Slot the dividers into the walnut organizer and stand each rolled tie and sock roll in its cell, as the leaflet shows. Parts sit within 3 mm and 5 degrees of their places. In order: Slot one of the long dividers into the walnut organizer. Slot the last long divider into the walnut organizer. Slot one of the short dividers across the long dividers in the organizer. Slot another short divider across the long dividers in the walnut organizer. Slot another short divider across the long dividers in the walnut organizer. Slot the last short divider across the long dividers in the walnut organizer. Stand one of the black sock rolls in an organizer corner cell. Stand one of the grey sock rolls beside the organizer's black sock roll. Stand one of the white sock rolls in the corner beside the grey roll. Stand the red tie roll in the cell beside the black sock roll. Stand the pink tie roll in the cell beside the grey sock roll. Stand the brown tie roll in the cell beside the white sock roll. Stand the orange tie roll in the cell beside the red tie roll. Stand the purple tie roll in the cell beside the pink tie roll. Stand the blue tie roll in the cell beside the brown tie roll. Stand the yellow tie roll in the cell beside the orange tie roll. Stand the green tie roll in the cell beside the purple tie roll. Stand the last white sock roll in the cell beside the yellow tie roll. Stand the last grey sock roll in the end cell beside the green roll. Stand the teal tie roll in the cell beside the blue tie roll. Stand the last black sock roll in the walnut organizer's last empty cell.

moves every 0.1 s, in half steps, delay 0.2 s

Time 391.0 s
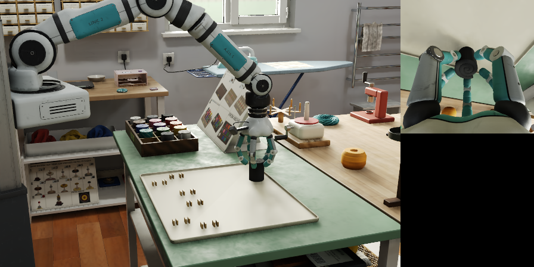C516 R545631616500600500533500595050t500468647i532490646m520527647r480527647l468489646e468504598

Rt500508496i491503496m494491495r506492495l508503496
Rt500512495i485505493m490487493r509488493l513505494
Rt500513494i484505492m490486492r510487492l515505493
Rt500512495i485505493r510487493
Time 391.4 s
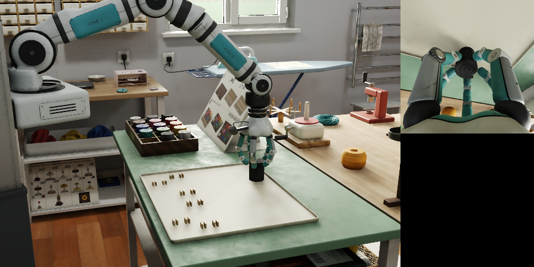C516 R545631616500600500533500595047t500469647i530490647m519525647r482525647l471490647e468504598

hold
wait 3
R499474498
R497450500
R496428501
